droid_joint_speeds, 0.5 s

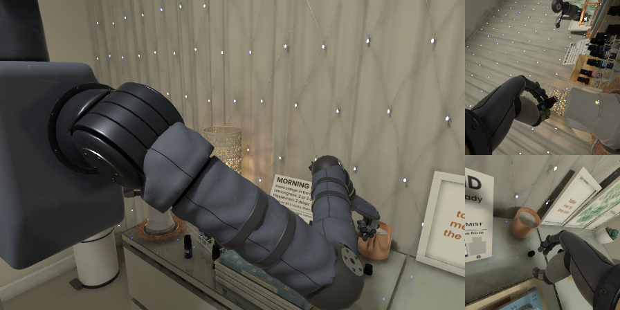R joints 32 42 -28 91 17 -86 64, 592 -405 119, 0 0 -100, 71 -71 0, 36, tips 15 21 124, 24 72 125, 6 73 125, -10 41 66, -21 39 59. L joints 59 72 -122 120 91 60 -72, 444 231 149, 89 -8 -44, -27 69 -67, 19, tips 15 -30 124, 23 -64 125, 6 -64 125, -10 -42 56, -22 -42 51. Torso joints 750. Base. Camera -145 -527 545, 78 55 -28, 57 -82 -1

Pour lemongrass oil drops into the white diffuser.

[0.10, -0.15, -0.01, -0.56, -0.15, 0.24, 0.09, 0.62, 0.000, 0.000, 0.000, 0.000, 0.000, 0.000, 0.000, 0.000, 0.000, 0.000, 0.000, 0.000, 0.000, 0.000, 0.000, 0.00, 0.00, 0.00, 0.00, 0.00, 0.00, 0.00, 0.95, 0.000, 0.000, 0.000, 0.000, 0.000, 0.000, 0.000, 0.000, 0.000, 0.000, 0.000, 0.000, 0.000, 0.000, 0.000, 0.000, 0.000, 0.000, 0.000]
